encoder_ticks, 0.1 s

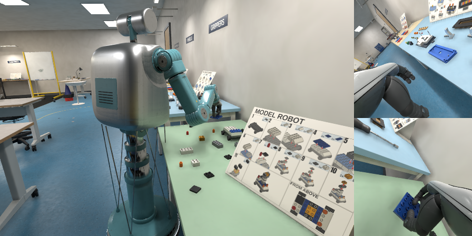R joints 12 23 -6 113 16 -78 16, 480 -281 91, 1 0 -100, 100 -2 1, 8, tips 18 31 107, 18 62 108, 7 45 63. L joints 24 57 -22 135 27 -108 78, 410 350 209, 0 1 -100, -78 -63 -1, 75, tips 15 -2 124, 23 -92 125, 6 -92 125. Torso joints 330. Base. Camera -719 -876 458, 76 59 -27, 60 -80 -4
2185,2308,1975,3333,2226,1161,2224,8,18,31,107,18,62,108,7,45,63,2327,2700,1795,3589,2357,823,2938,75,15,-2,124,23,-92,125,6,-92,125,330,0,0,2048

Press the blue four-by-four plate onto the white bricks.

2147,2309,2023,3374,2185,1122,2287,0,18,38,104,19,55,104,7,45,63,2327,2700,1794,3589,2357,823,2937,75,15,-2,124,23,-91,125,6,-93,125,330,0,0,2048
